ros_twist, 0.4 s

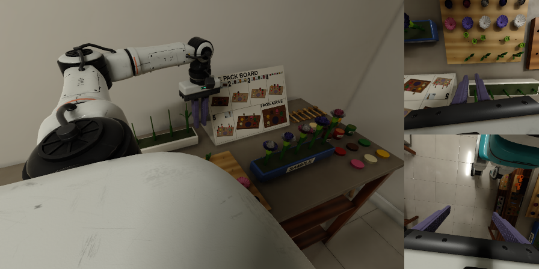R 331 -169 373, 0 0 -100, 0 100 0, 128. L 308 636 179, 0 1 -100, -99 -12 0, 20. Base. Head 69 39. Camera 101 80 604, 28 72 -63, 93 -36 0

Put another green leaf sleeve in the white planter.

right_twist: {linear: {x: 0.000, y: 0.000, z: 0.000}, angular: {x: 0.00, y: 0.00, z: 0.00}}
right_gripper: {position: 0.128}
left_twist: {linear: {x: 0.015, y: -0.117, z: -0.147}, angular: {x: 0.00, y: 0.00, z: 0.52}}
left_gripper: {position: 0.020}
cmd_vel: {linear: {x: 0.000, y: 0.000}, angular: {z: 0.000}}
head: {pan: 0.00, tilt: 0.00}
